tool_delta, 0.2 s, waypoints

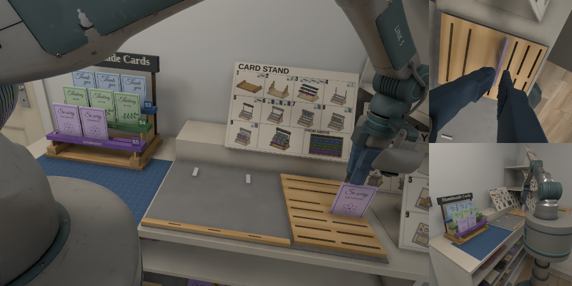R 383 325 507, 1 100 7, -12 7 -99, 11. Base. Camera 478, 4 45 89, 100 -8 0

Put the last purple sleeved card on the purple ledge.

R500500510500500500499 B500500500
